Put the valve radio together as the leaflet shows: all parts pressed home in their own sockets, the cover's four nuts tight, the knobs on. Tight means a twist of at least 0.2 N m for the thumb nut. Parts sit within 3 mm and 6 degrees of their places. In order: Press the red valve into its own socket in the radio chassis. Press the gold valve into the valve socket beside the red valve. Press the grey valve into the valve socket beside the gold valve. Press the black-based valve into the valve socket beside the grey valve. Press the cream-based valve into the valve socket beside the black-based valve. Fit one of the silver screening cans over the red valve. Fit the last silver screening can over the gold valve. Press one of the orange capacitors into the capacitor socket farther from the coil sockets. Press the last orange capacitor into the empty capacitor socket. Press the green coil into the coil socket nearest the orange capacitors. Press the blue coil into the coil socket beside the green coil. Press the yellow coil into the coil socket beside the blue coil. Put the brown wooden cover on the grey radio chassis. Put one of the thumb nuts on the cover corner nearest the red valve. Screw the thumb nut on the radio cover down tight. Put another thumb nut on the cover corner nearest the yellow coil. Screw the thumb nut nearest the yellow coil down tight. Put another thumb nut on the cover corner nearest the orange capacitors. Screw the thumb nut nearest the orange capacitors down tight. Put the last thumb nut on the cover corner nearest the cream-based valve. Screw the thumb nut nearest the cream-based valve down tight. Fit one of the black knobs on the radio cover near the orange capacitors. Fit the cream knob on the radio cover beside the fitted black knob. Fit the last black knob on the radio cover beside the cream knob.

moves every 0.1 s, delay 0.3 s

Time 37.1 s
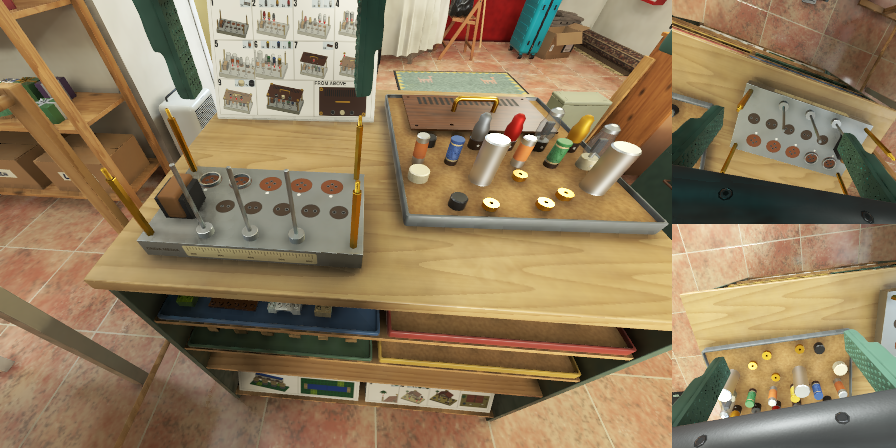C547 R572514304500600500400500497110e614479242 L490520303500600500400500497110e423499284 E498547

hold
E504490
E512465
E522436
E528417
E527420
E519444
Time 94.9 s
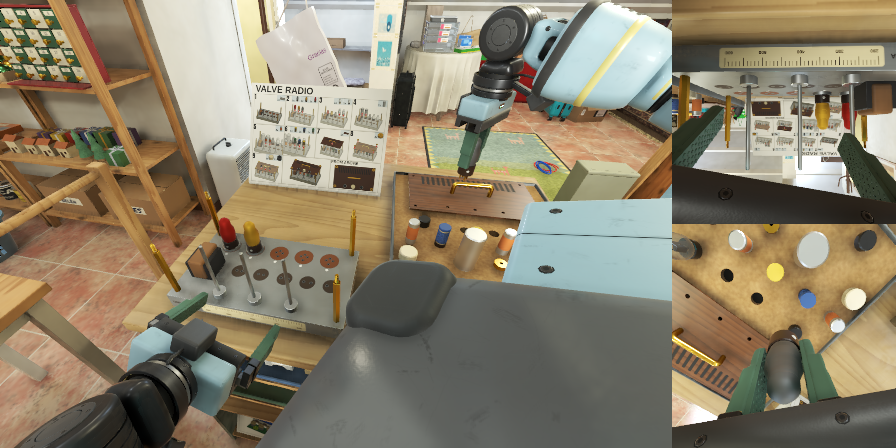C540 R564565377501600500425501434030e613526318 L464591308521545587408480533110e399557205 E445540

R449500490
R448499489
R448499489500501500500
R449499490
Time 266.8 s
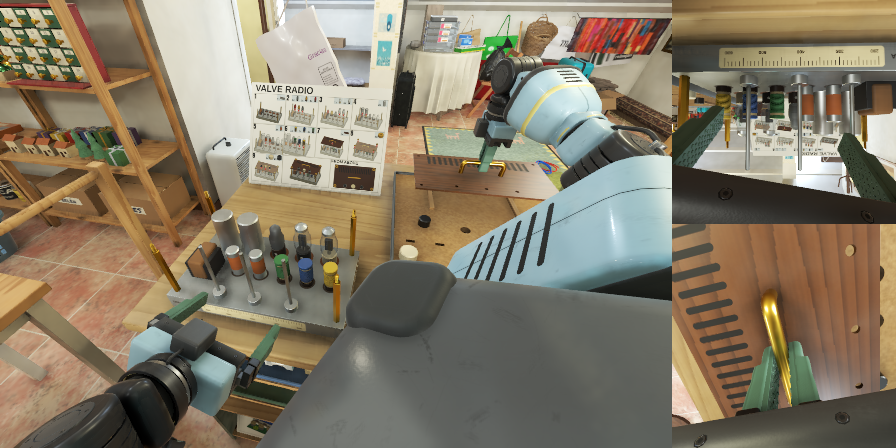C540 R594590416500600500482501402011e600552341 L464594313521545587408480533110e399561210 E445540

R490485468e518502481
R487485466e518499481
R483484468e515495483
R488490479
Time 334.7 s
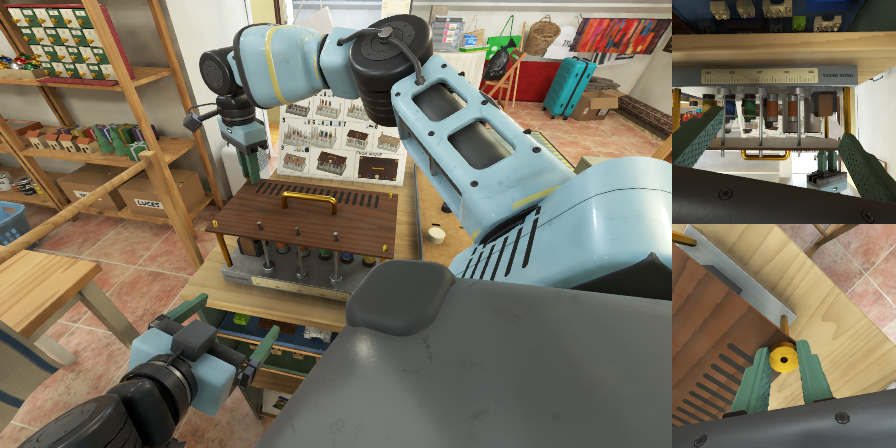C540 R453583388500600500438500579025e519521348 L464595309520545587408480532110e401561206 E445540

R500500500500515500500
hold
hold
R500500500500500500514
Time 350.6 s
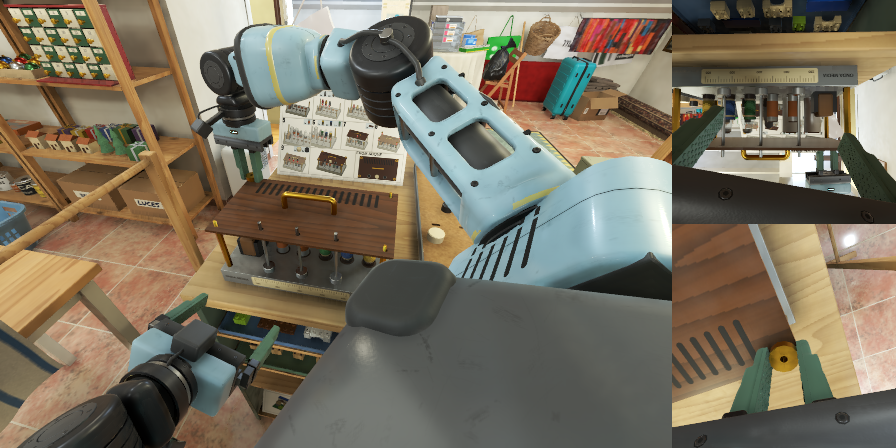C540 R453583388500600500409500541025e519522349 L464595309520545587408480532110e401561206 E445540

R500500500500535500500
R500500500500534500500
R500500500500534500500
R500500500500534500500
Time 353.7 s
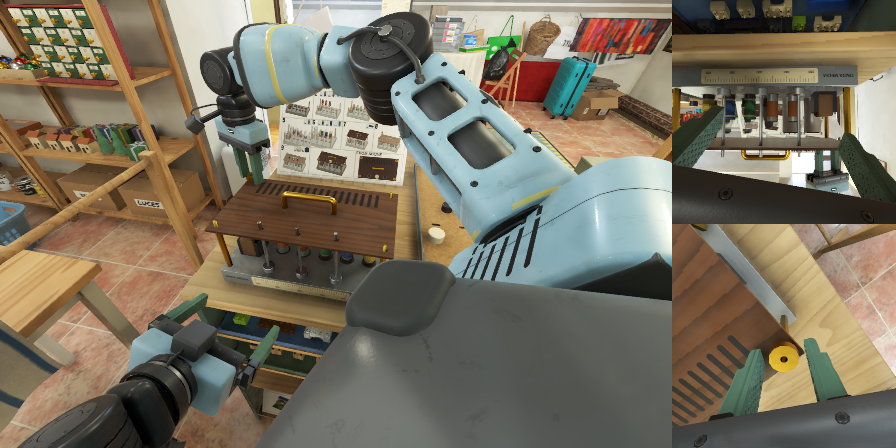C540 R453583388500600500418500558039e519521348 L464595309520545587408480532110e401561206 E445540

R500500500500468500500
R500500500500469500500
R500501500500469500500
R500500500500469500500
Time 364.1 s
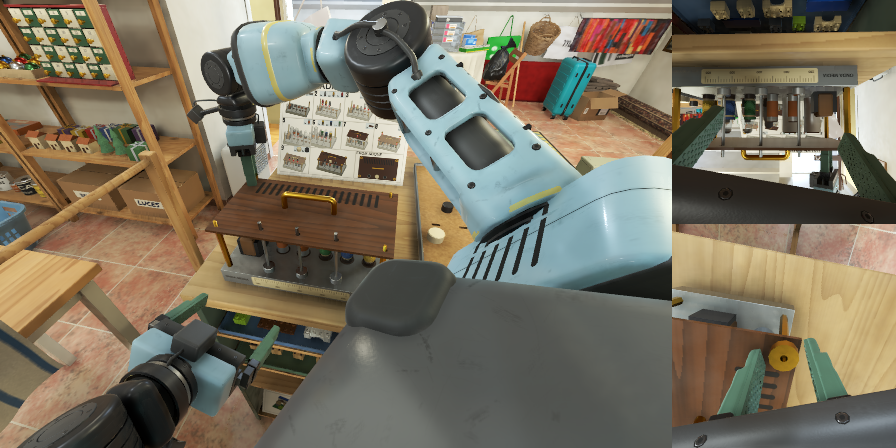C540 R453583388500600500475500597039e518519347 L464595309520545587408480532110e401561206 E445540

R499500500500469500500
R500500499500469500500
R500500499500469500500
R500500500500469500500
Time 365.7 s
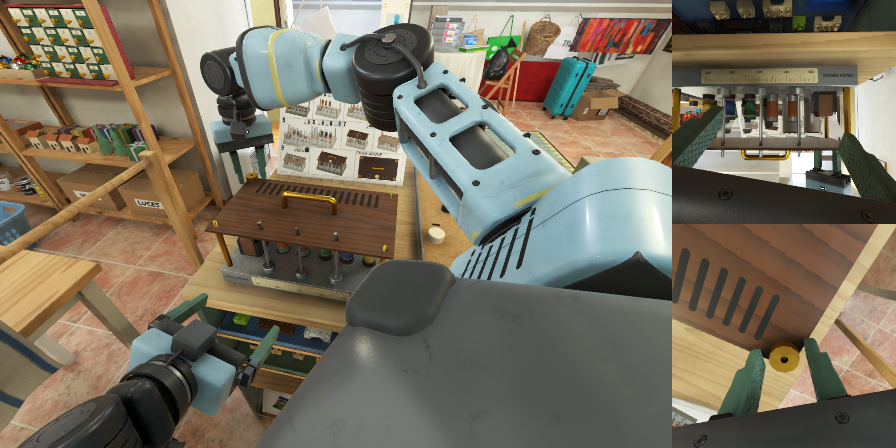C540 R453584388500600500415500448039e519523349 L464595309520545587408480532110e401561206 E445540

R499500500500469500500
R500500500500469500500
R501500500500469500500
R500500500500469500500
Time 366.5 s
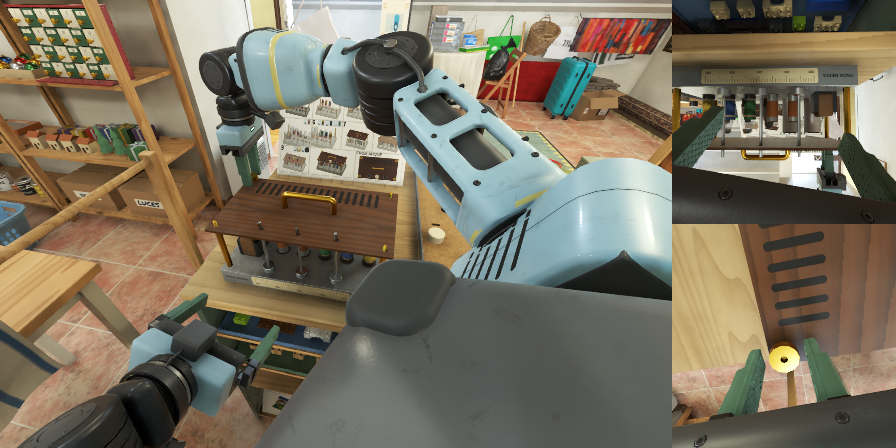C540 R453584388501600500491500400039e519525350 L464595309520545587408480532110e401561206 E445540

hold
hold
hold
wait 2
R500500500500500500497
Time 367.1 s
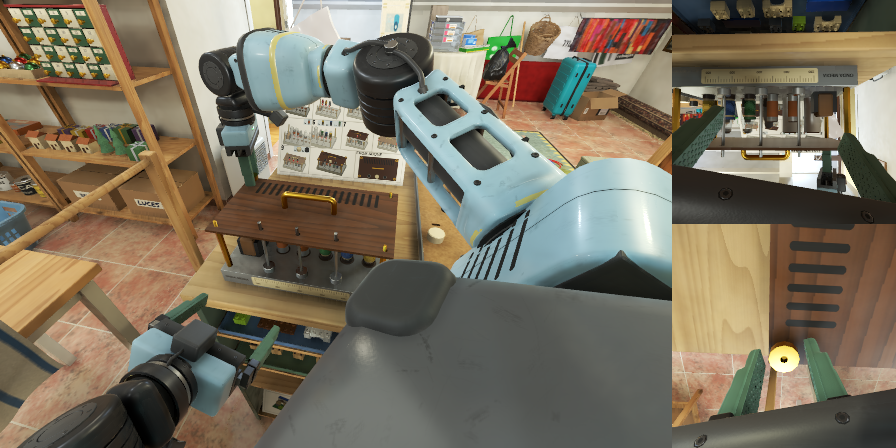C540 R453584388501600500507500400039e519525350 L464595309520545587408480532110e401561206 E445540

hold
R500500500500500500497
hold
R500500500500500500497
hold
R500500500500500500497
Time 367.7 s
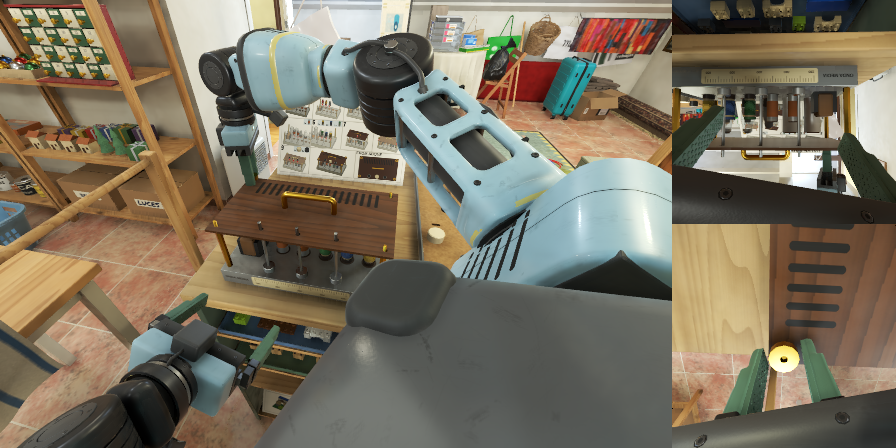C540 R453584388501600500507500400033e519525350 L464595309520545587408480532110e401561206 E445540

hold
R500500500500500500497
hold
R500500500500500500497
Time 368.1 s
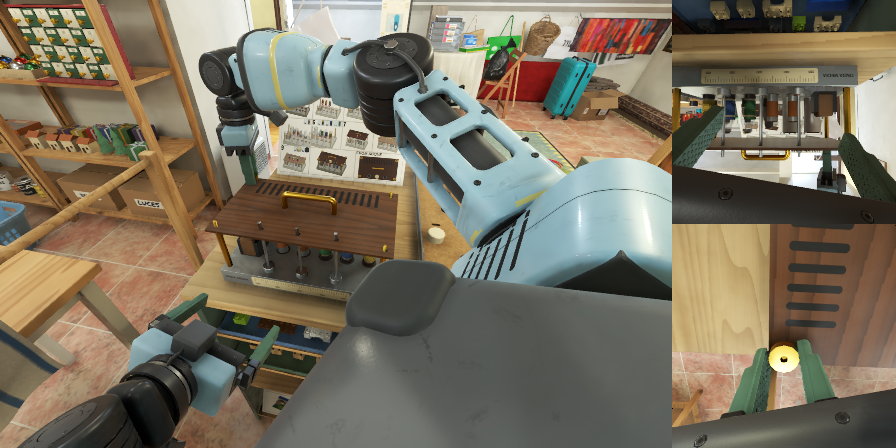C540 R453584388501600500507500400027e519525350 L464595309520545587408480532110e401561206 E445540

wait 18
R500500500500509500500
R500500500500525500500
R500500500500536500500
R500500500500540500500
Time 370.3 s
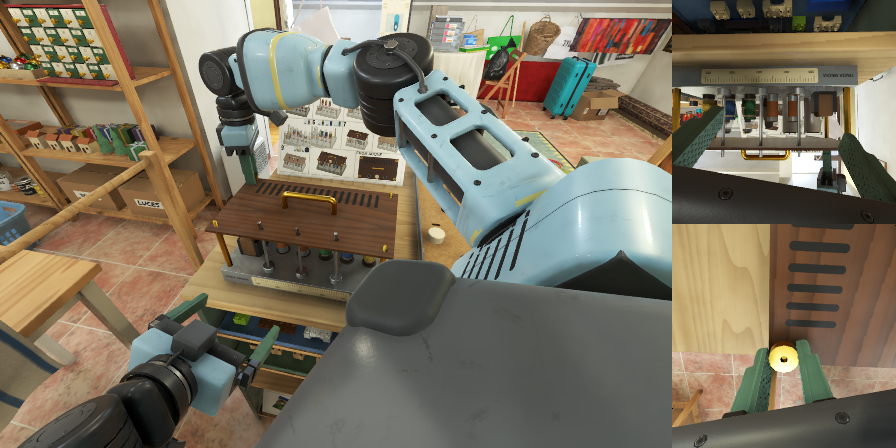C540 R453584388501600500507500400025e519525350 L464595309520545587408480532110e401561206 E445540

R500500500500541500500
R500500500500541500500
R500500500500540500500
R500500500500540500500
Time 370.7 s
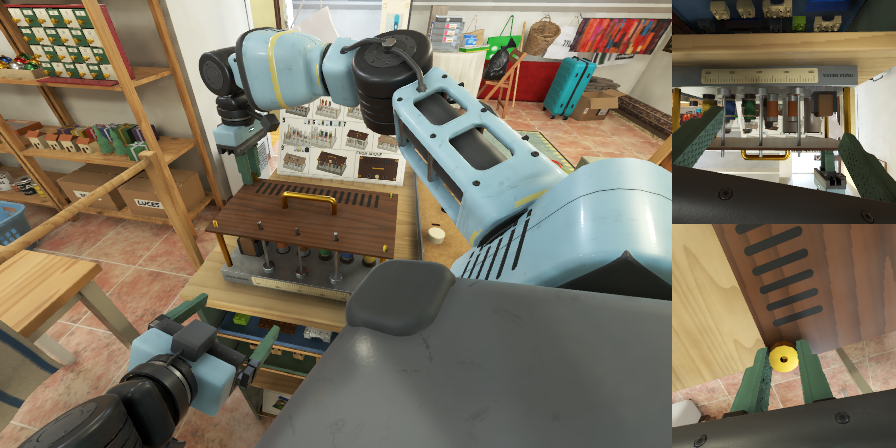C540 R453584388501600500462500408025e519525350 L464595309520545587408480532110e401561206 E445540

R500500500500540500500
R500500500500540500500
R500500500500540500500
R500500500500540500500
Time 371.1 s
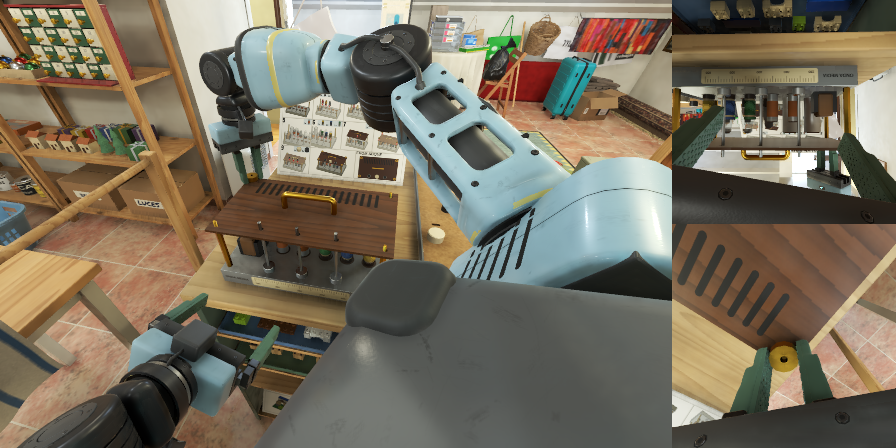C540 R453584388501600500416500445025e519523349 L464595309520545587408480532110e401561206 E445540

R500500500500540500500
R500500500500540500500
R500500500500541500500
R500500500500541500500
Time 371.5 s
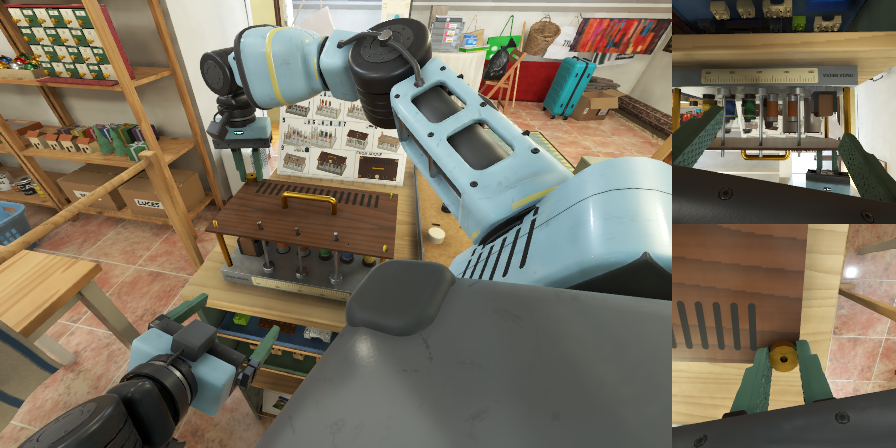C540 R453584388500600499400500502025e518522349 L464595309520545587408480532110e401561206 E445540

R500500500500540500500
R500500500500540500500
R500500500500540500500
R500500500500540500500
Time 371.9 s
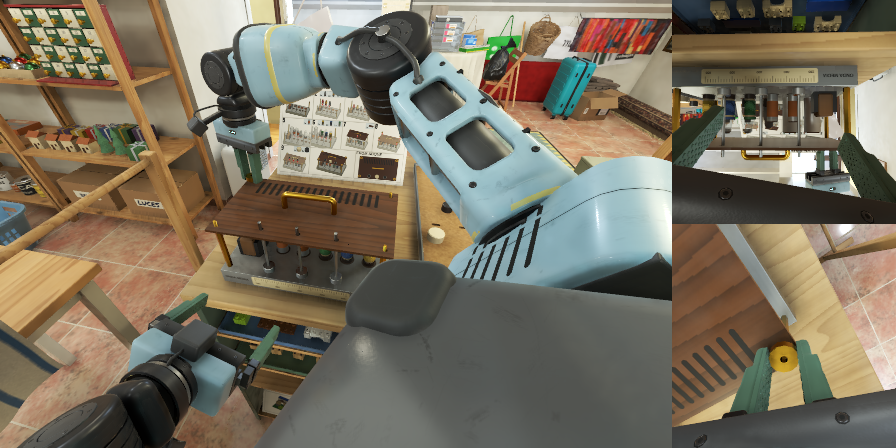C540 R453584388500600499419500558025e518520348 L464595309520545587408480532110e401561206 E445540

R500500500500540500500
R500500500500532500500
R500500500500516500500
hold
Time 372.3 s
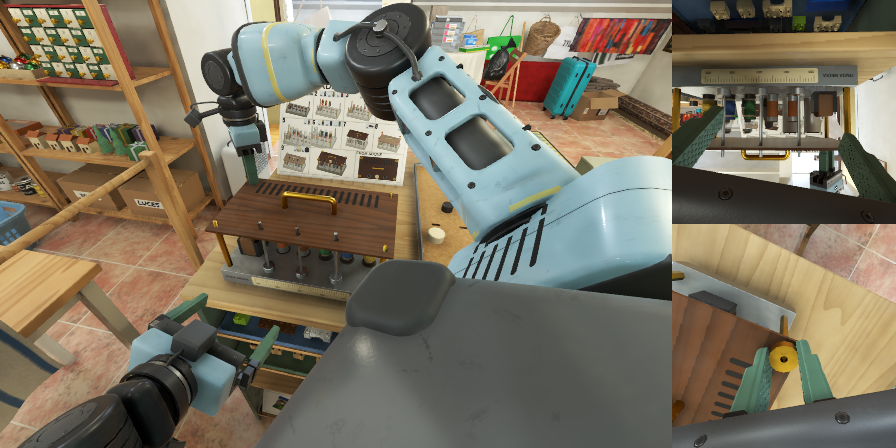C540 R453584388499600499465500594025e518519347 L464595309520545587408480532110e401561206 E445540

hold
R500500500500500500514
hold
hold
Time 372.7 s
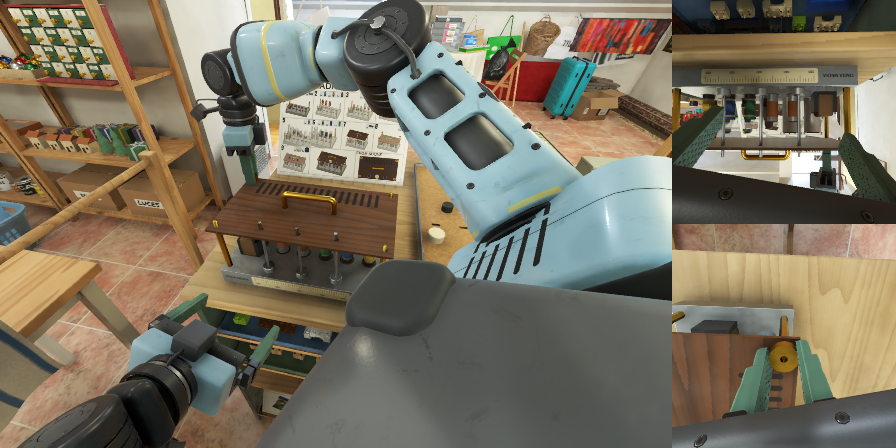C540 R453584388499600500494500600025e517518347 L464595309520545587408480532110e401561206 E445540

hold
hold
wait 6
R500500500500493500500
R500500500500481500500
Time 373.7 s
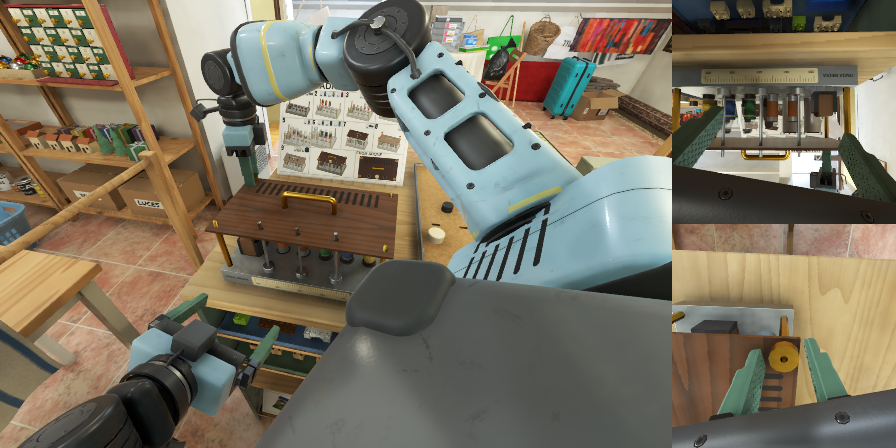C540 R453584388499600500494500600039e517518347 L464595309520545587408480532110e401561206 E445540

R500500500500472500500
R500500500500469500500
R500500500500469500500
R500500500500469500500
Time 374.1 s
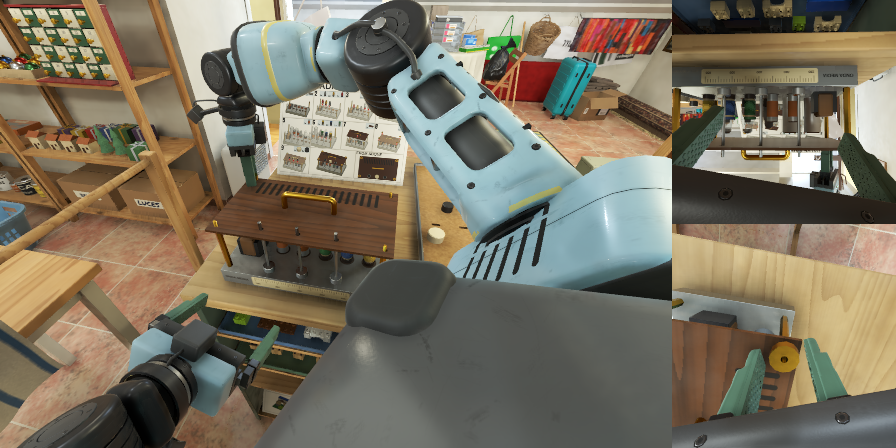C540 R453584388499600499476500597039e518518347 L464595309520545587408480532110e401561206 E445540

R500500500500469500500
R500500500500469500500
R500500500500468500500
R501501500500468500500
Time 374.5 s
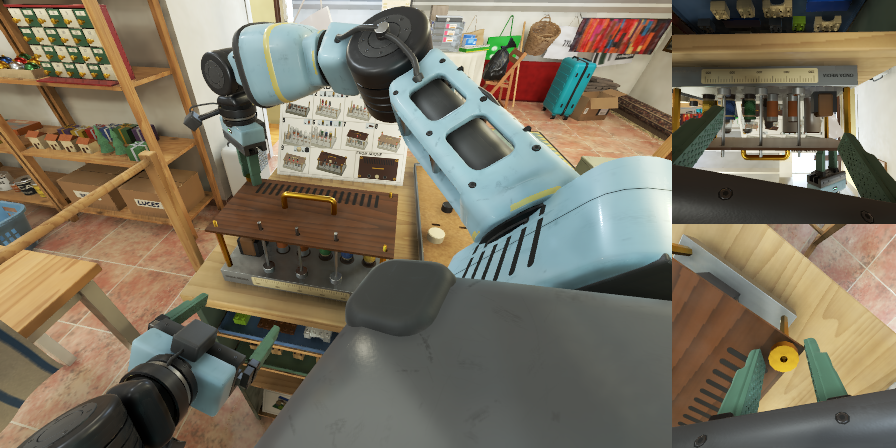C540 R453584388499600499435500576039e518520348 L464595309520545587408480532110e401561206 E445540

R500501500500469500500
R500500500500469500500
R500499500500469500500
R500500500500469500500
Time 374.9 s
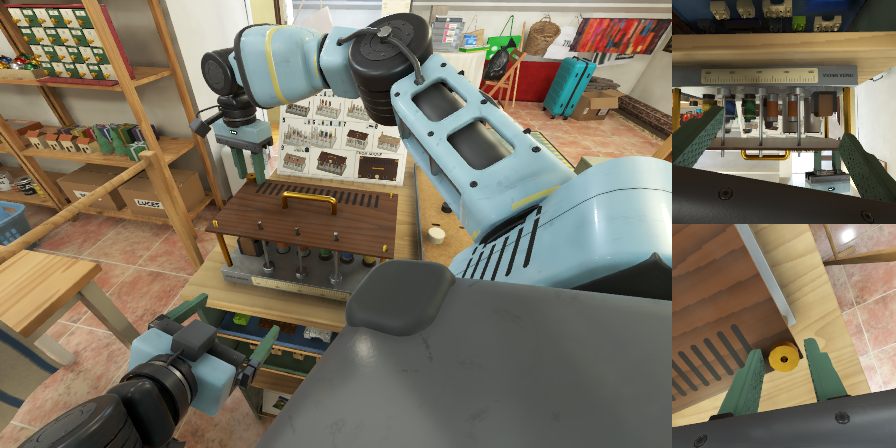C540 R453584388500600499407500538039e519521348 L464595309520545587408480532110e401561206 E445540

R500500500500469500500
R500500500500469500500
R500500500500469500500
R500500499500469500500
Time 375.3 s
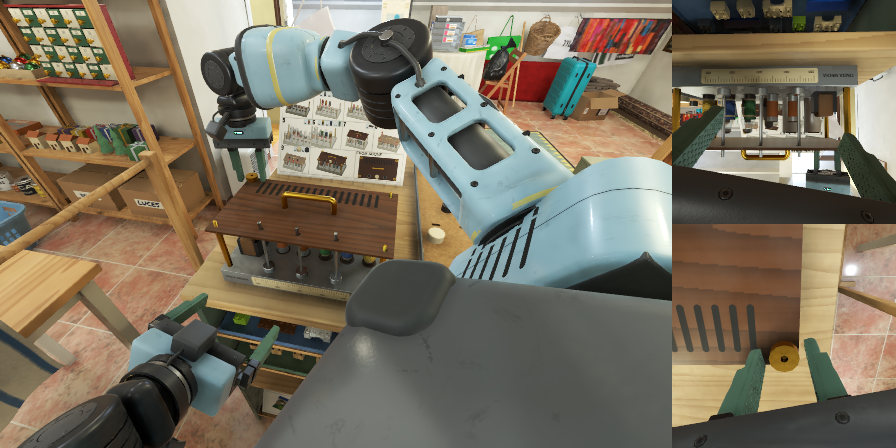C540 R453584388500600499400500492039e519522349 L464595309520545587408480532110e401561206 E445540

R500500500500469500500
R500500500500469500500
R500500500500469500500
R500500500500469499500
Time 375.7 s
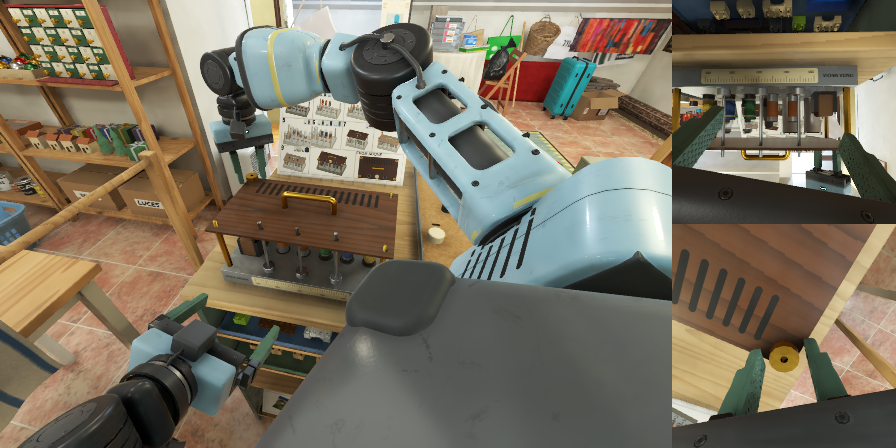C540 R453584388500600499414500448039e519523349 L464595309520545587408480532110e401561206 E445540

R500501500500469500500
R499500500500469500500
R500500501500469500500
R500500500500469500500
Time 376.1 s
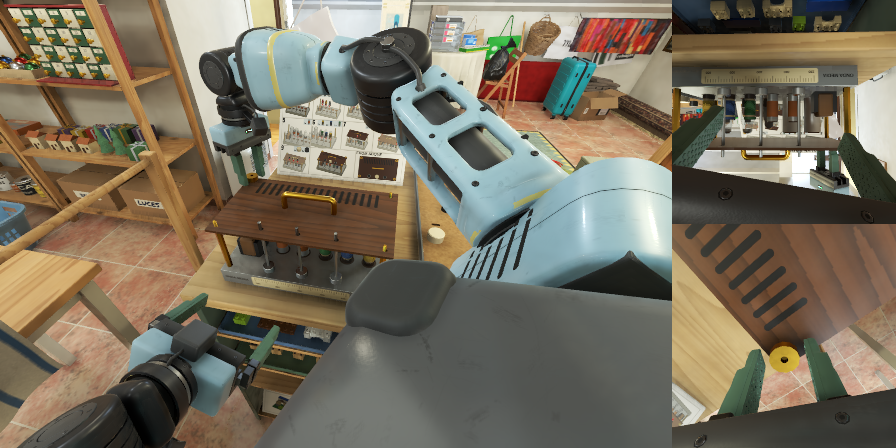C540 R453584388501600500447500415039e519524349 L464595309520545587408480532110e401561206 E445540

R501500500500469500500
R500500500500476500500
R500500500500488500500
R500500500
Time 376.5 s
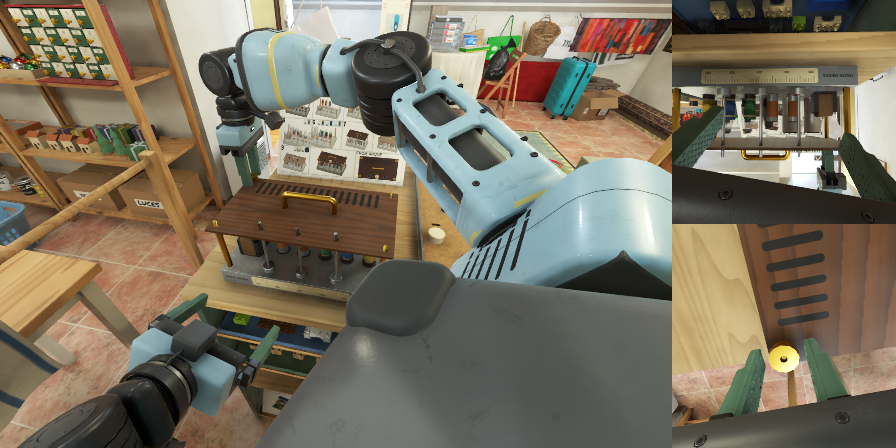C540 R453584388501600500490500400039e519525350 L464595309520545587408480532110e401561206 E445540

hold
hold
hold
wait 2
R500500500500500500497
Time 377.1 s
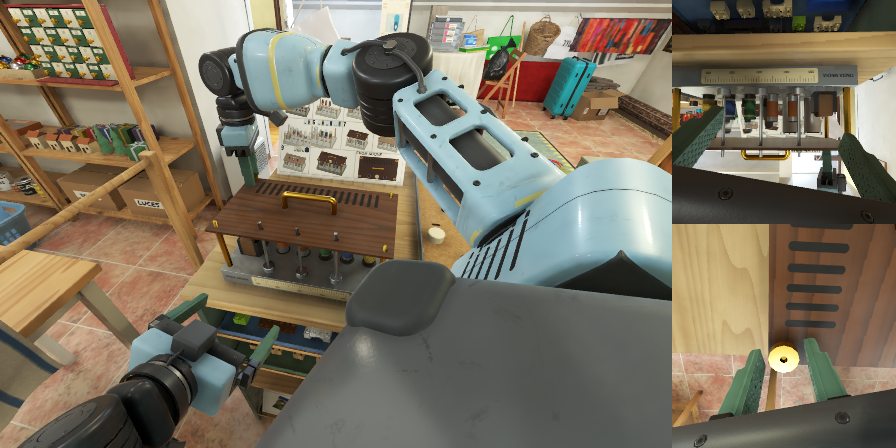C540 R453584388501600500507500400039e519525350 L464595309520545587408480532110e401561206 E445540

hold
R500500500500500500497
hold
R500500500500500500497
hold
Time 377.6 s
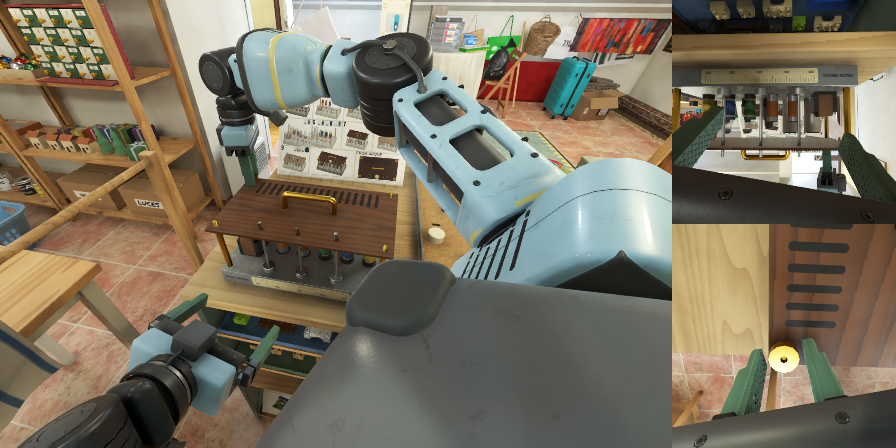C540 R453584388501600500507500400033e519525350 L464595309520545587408480532110e401561206 E445540

R500500500500500500497
hold
R500500500500500500497
hold
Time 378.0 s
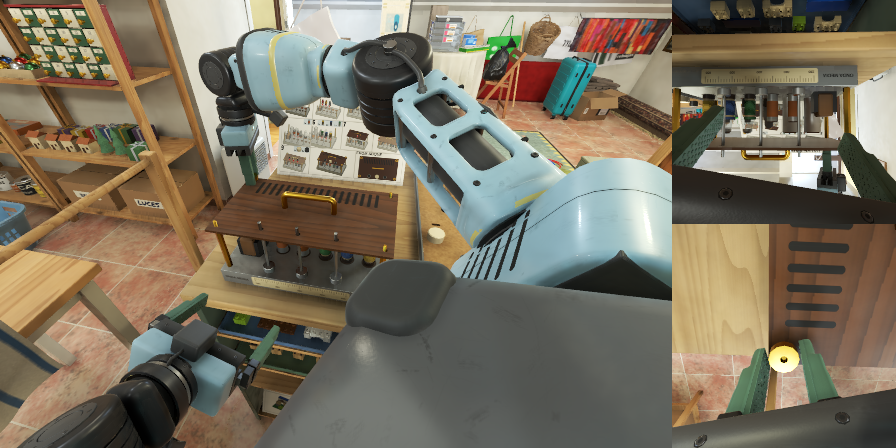C540 R453584388501600500506500400027e519525350 L464595309520545587408480532110e401561206 E445540

R500500500500500500497
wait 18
R500500500500509500500
R500500500500525500500
R500500500500536500500
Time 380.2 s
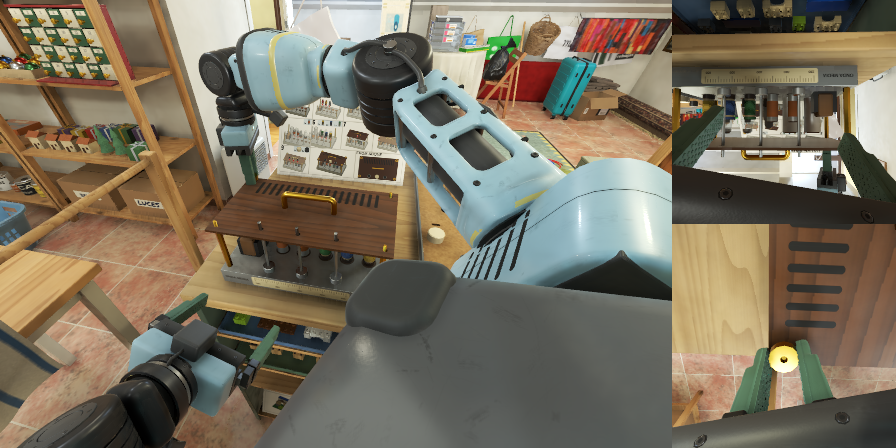C540 R453584388501600500506500400025e519525350 L464595309520545587408480532110e401561206 E445540

R500500500500540500500
R500500500500540500500
R500500500500540500500
R500500500500540500500
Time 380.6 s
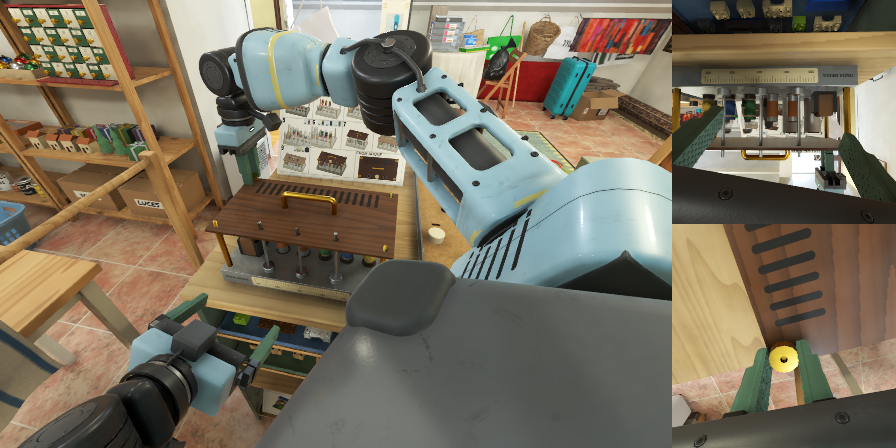C540 R453584388501600500468500405025e519525350 L464595309520545587408480532110e401561206 E445540

R500500500500541500500
R500500500500541500500
R500500500500540500500
R500500500500540500500
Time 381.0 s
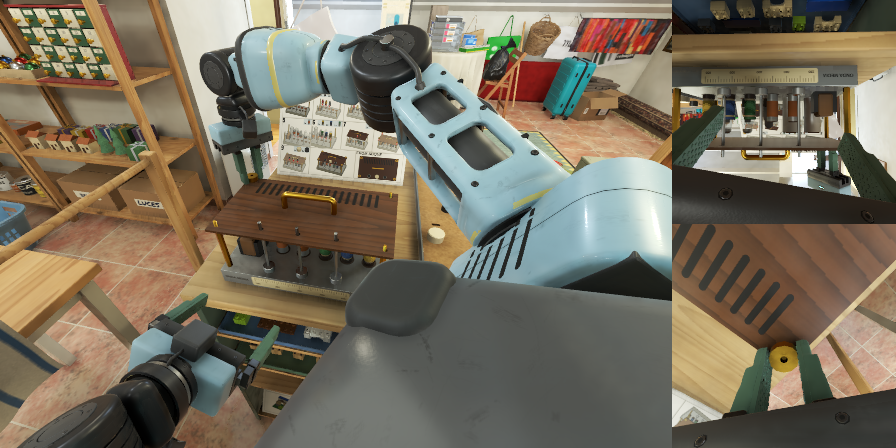C540 R453584388501600499421500439025e519524349 L464595309520545587408480532110e401561206 E445540

R500500500500540500500
R500500500500540500500
R500500500500540500500
R500500500500540500500
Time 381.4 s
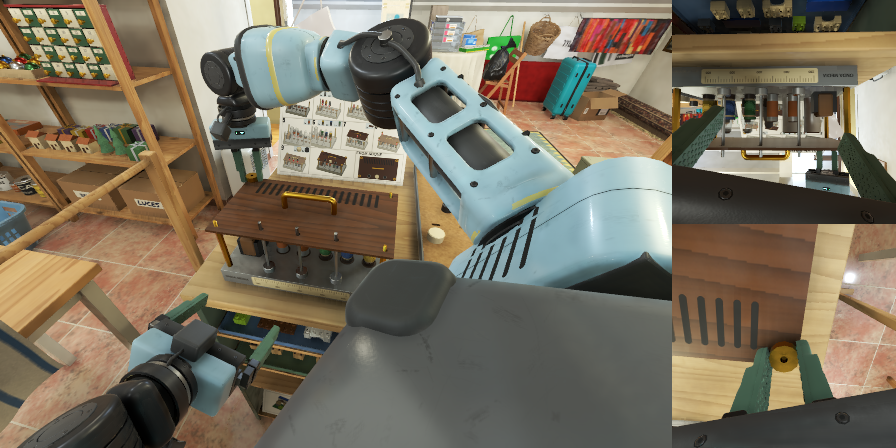C540 R453584388500600499400500495025e519522349 L464595309520545587408480532110e401561206 E445540

R500500500500540500500
R500500500500540500500
R500500500500541500500
R500500500500541500500
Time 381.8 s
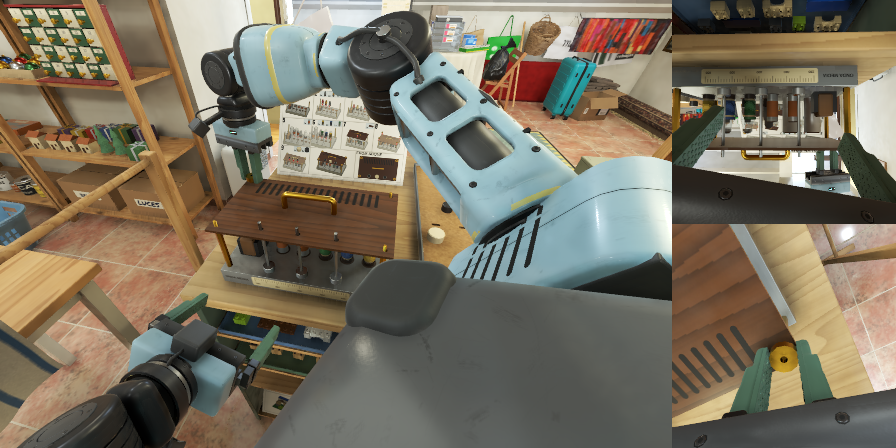C540 R453584388500600499414500552025e518521348 L464595309520545587408480532110e401561206 E445540

R500500500500540500500
R500500500500540500500
R500500500500531500500
R500500500500515500500
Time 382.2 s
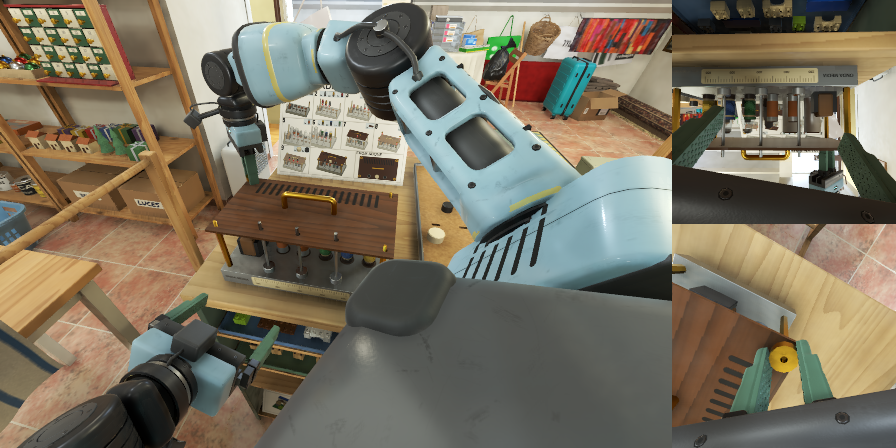C540 R453584388499600499459500591025e518519347 L464595309520545587408480532110e401561206 E445540

R500500500500504500500
hold
hold
R500500500500500500514
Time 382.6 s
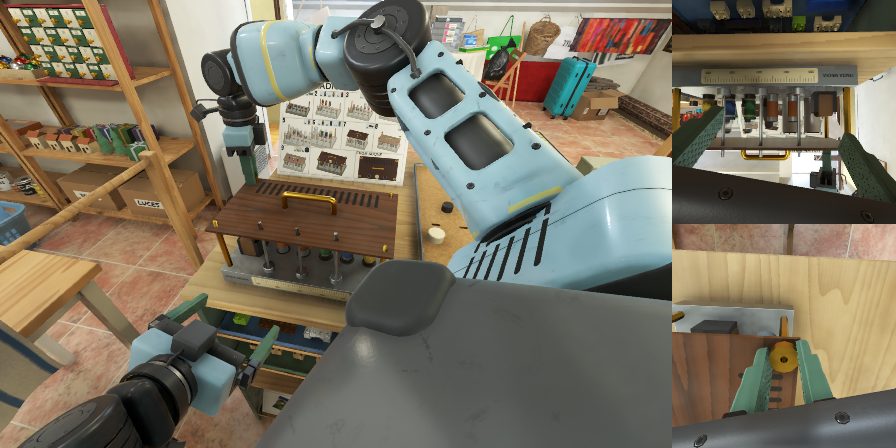C540 R453584388499600500493500600025e517518347 L464595309520545587408480532110e401561206 E445540

hold
hold
hold
hold
hold
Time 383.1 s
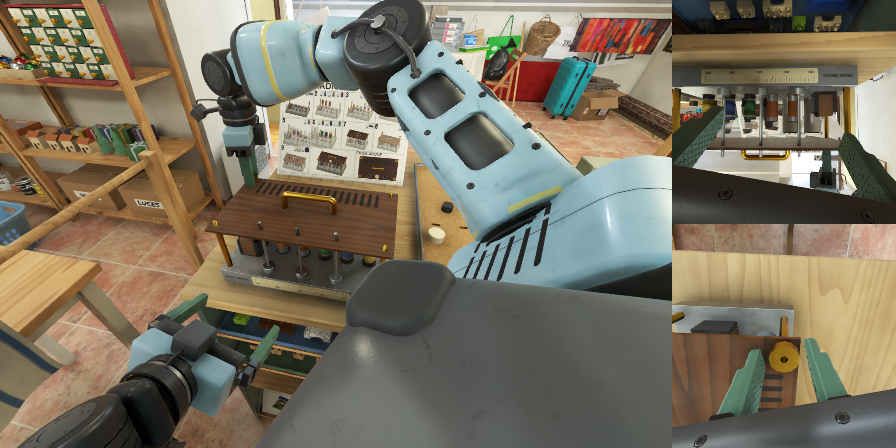C540 R453584388499600500493500600039e517518347 L464595309520545587408480532110e401561206 E445540

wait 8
R500500500500493500500
R500500500500481500500
R500500500500472500500
R500500500500469500500
R500500500500469500500
R500501500500469500500
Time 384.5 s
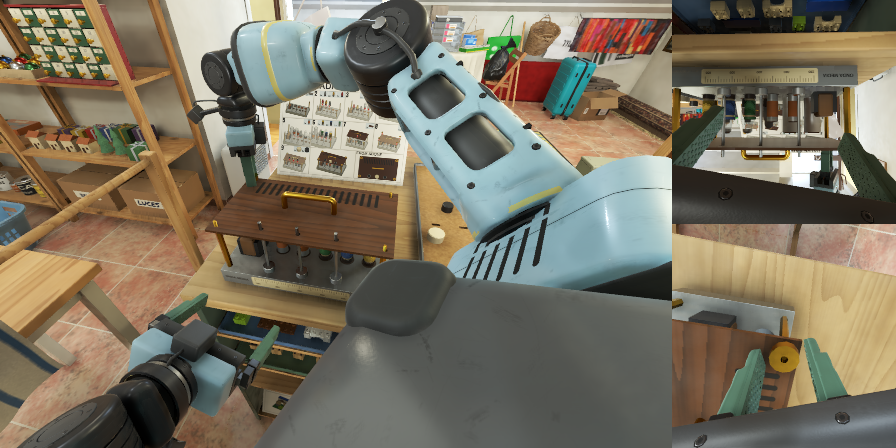C540 R453584388499600500475500597039e518518347 L464595309520545587408480532110e401561206 E445540

R500500500500469500500
R500500500500469500500
R500500500500469500500
R501501500500469500500
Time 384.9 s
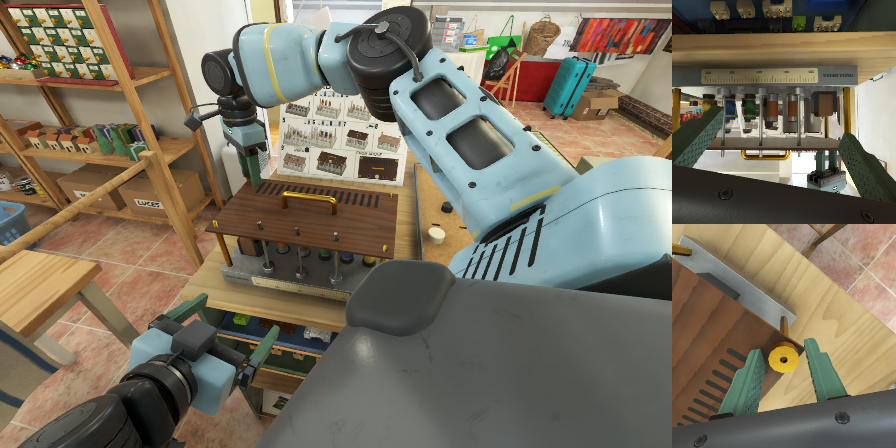C540 R453584388499600499434500576039e518520348 L464595309520545587408480532110e401561206 E445540

R501500499500468500500
R500500499500468500500
R500500500500469500500
R500500500500469500500
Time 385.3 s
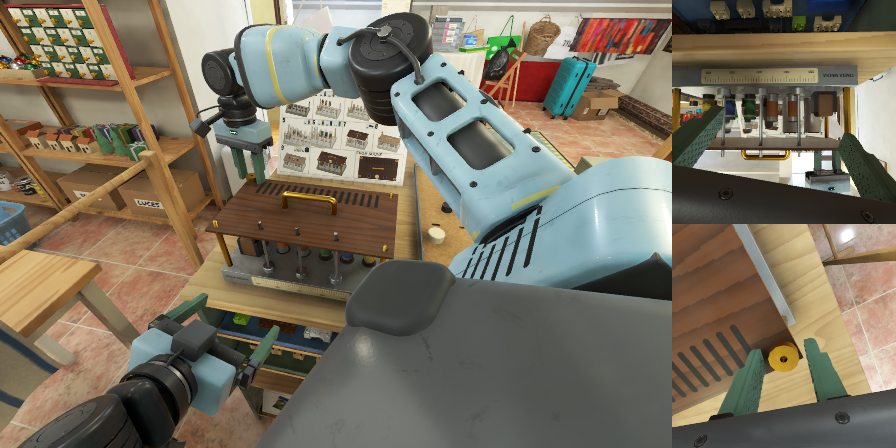C540 R453584388499600499408500538039e519521348 L464595309520545587408480532110e401561206 E445540

R500500500500469500500
R500500500500469499500
R500500500500469499500
R499500500500469500500
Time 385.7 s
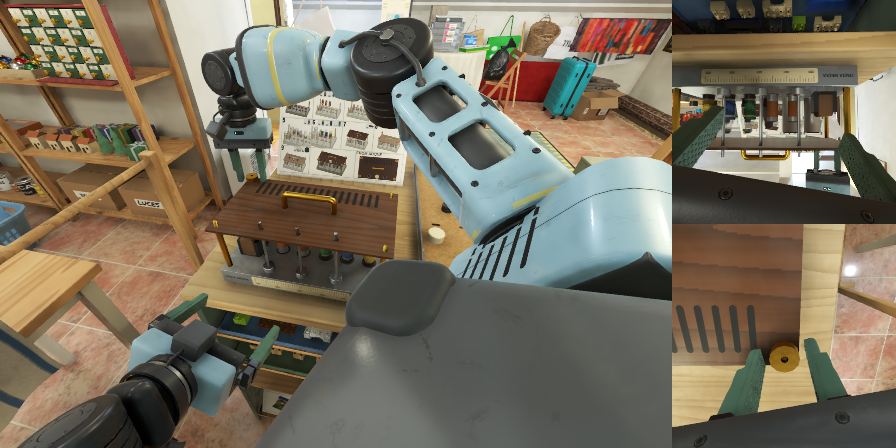C540 R453584388500600499400500492039e519522349 L464595309520545587408480532110e401561206 E445540

R500500500500469500500
R501500500500469500500
R500500500500469500500
R500500500500469500500
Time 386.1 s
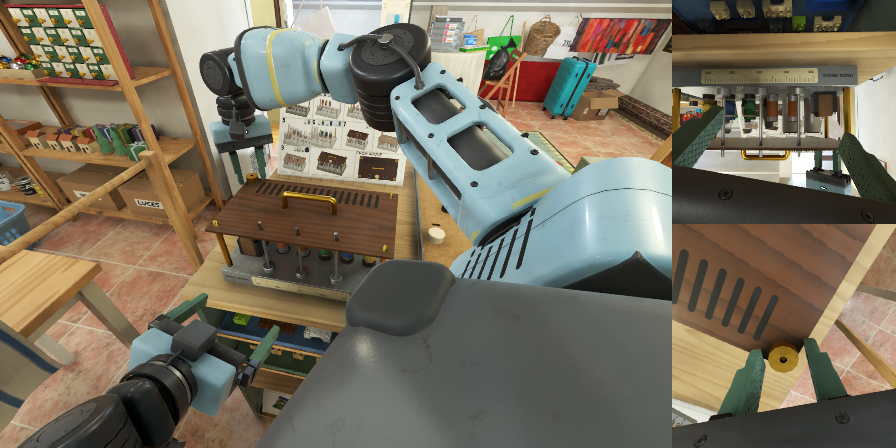C540 R453584388501600499414500448039e519523349 L464595309520545587408480532110e401561206 E445540

R500500500500469500500
R500500500500469500500
R500500500500469500500
R500500501500469500500
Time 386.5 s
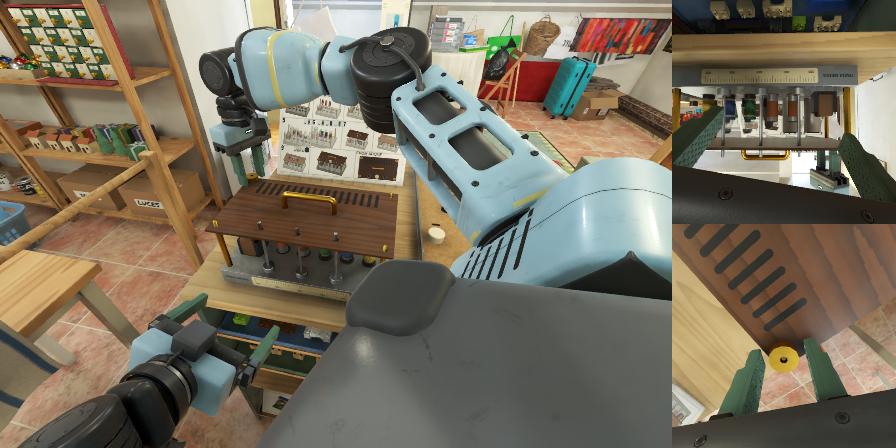C540 R453584388501600500447500415039e519524349 L464595309520545587408480532110e401561206 E445540

R500500501500469500500
R500500500500476500500
R500500500500488500500
hold
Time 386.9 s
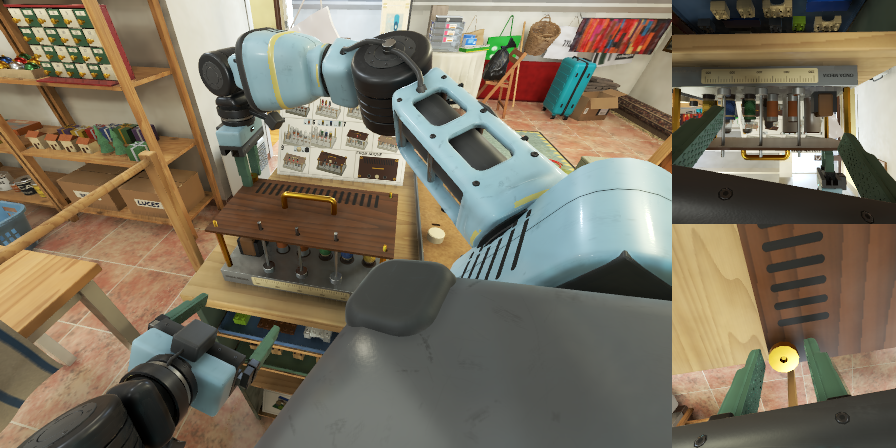C540 R453584388501600500490500400039e519525350 L464595309520545587408480532110e401561206 E445540

hold
hold
hold
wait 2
R500500500500500500497
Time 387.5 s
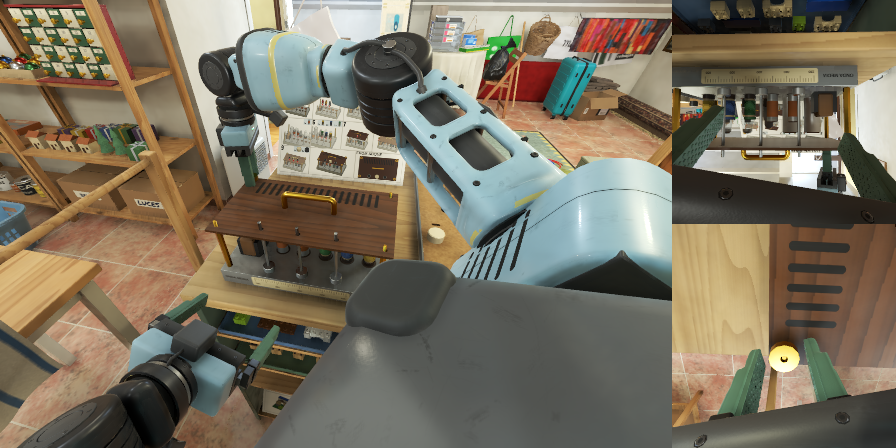C540 R453584389501600500507500400039e519525350 L464595309520545587408480532110e401561206 E445540

hold
R500500500500500500497
hold
R500500500500500500497
hold
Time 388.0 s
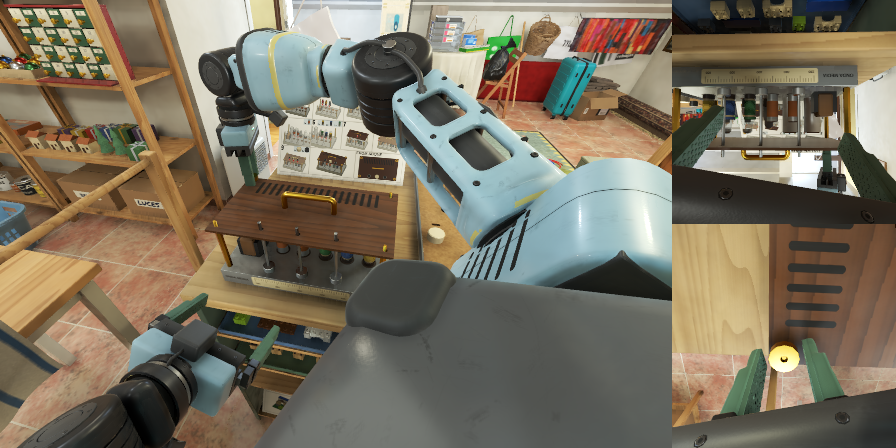C540 R453584389501600500507500400033e519525350 L464595309520545587408480532110e401561206 E445540

R500500500500500500497
hold
R500500500500500500497
hold
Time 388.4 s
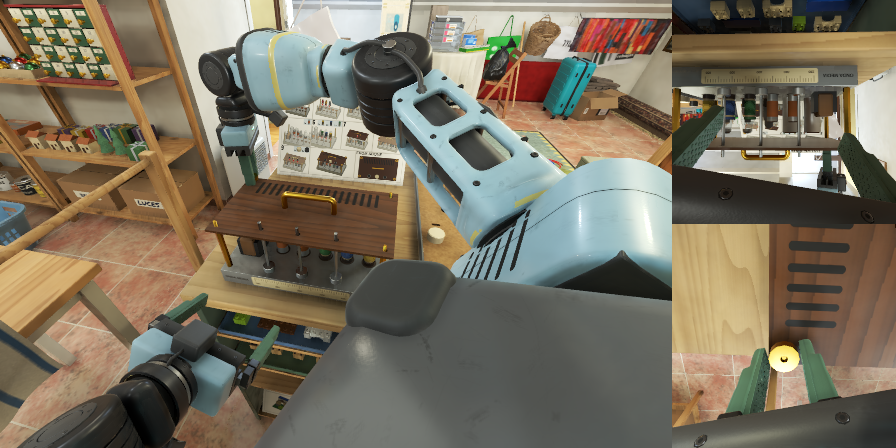C540 R453584388501600500507500400027e519525350 L464595309520545587408480532110e401561206 E445540

R500500500500500500497
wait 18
R500500500500509500500
R500500500500525500500
R500500500500536500500
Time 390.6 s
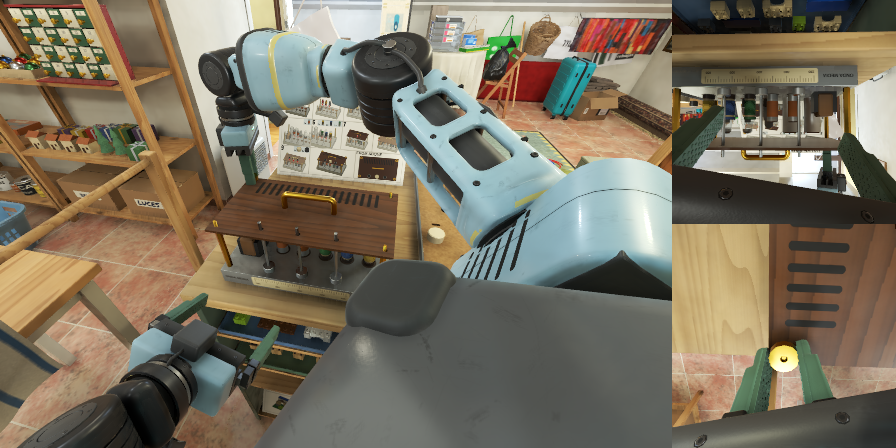C540 R453584388501600500507500400025e519525350 L464595309520545587408480532110e401561206 E445540

R500500500500540500500
R500500500500541500500
R500500500500541500500
R500500500500535500500
